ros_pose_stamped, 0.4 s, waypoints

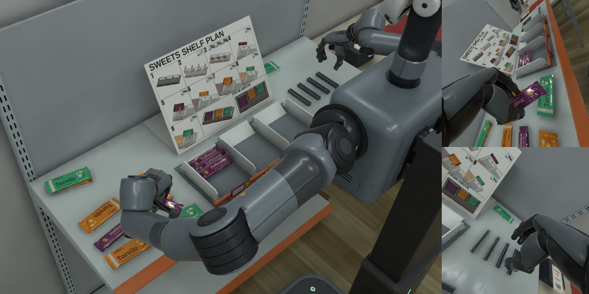R 468 -373 154, 0 0 -100, 100 0 0, 42, tips 17 17 124, 26 76 125, 6 76 125, -13 40 67. L 389 393 121, 17 0 -99, -51 86 -9, 29, tips 17 -24 123, 26 -69 125, 6 -69 125, -13 -42 57. Base. Camera -307 838 1194, 50 -47 -73, -66 -75 3
right_pose: {position: {x: 0.4683, y: -0.3728, z: 0.1541}, orientation: {x: 0.708, y: 0.706, z: 0.000, w: 0.001}}
right_gripper: {position: 0.0422}
right_thumb: {thumb_x: 0.0167, thumb_y: 0.0172, thumb_z: 0.1237}
right_index: {index_x: 0.0262, index_y: 0.0761, index_z: 0.1250}
right_middle: {middle_x: 0.0056, middle_y: 0.0756, middle_z: 0.1246}
right_ring: {ring_x: -0.0131, ring_y: 0.0399, ring_z: 0.0668}
left_pose: {position: {x: 0.3891, y: 0.3927, z: 0.1209}, orientation: {x: -0.266, y: 0.960, z: -0.024, w: 0.083}}
left_gripper: {position: 0.0290}
left_thumb: {thumb_x: 0.0168, thumb_y: -0.0237, thumb_z: 0.1234}
left_index: {index_x: 0.0255, index_y: -0.0693, index_z: 0.1249}
left_middle: {middle_x: 0.0056, middle_y: -0.0690, middle_z: 0.1246}
left_ring: {ring_x: -0.0135, ring_y: -0.0421, ring_z: 0.0570}
base: {forward: 0.0000, left: 0.0000, turn_left: 0.000}

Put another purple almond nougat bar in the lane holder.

right_pose: {position: {x: 0.4685, y: -0.3729, z: 0.1543}, orientation: {x: 0.708, y: 0.706, z: 0.000, w: 0.001}}
right_gripper: {position: 0.0424}
right_thumb: {thumb_x: 0.0168, thumb_y: 0.0172, thumb_z: 0.1237}
right_index: {index_x: 0.0267, index_y: 0.0761, index_z: 0.1250}
right_middle: {middle_x: 0.0056, middle_y: 0.0753, middle_z: 0.1245}
right_ring: {ring_x: -0.0133, ring_y: 0.0399, ring_z: 0.0662}
left_pose: {position: {x: 0.3995, y: 0.3199, z: 0.1316}, orientation: {x: 0.028, y: 0.991, z: 0.001, w: 0.133}}
left_gripper: {position: 0.0140}
left_thumb: {thumb_x: 0.0179, thumb_y: -0.0391, thumb_z: 0.1194}
left_index: {index_x: 0.0246, index_y: -0.0621, index_z: 0.1234}
left_middle: {middle_x: 0.0056, middle_y: -0.0605, middle_z: 0.1218}
left_ring: {ring_x: -0.0133, ring_y: -0.0418, ring_z: 0.0573}
base: {forward: -0.0001, left: 0.0000, turn_left: 0.000}
